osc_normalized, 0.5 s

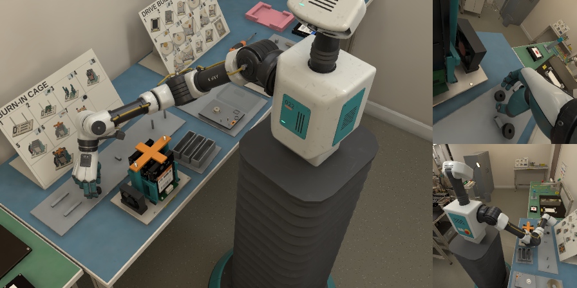R 438 -471 897, 0 0 -100, 76 65 -1, 40, tips 15 19 124, 24 74 125, 6 74 126, -10 40 66, -21 39 59. Base. Camera 818 470 2154, -47 -48 -74, -72 70 1

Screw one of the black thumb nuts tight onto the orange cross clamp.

[0.003, 0.003, -0.060, 0.000, 0.000, 0.000, 0.55, 0.001, 0.041, 0.000, 0.000, -0.040, 0.000, 0.000, -0.057, 0.000, 0.000, 0.000, 0.000, 0.000, 0.000, 0.000, 0.000, 0.000, 0.000]
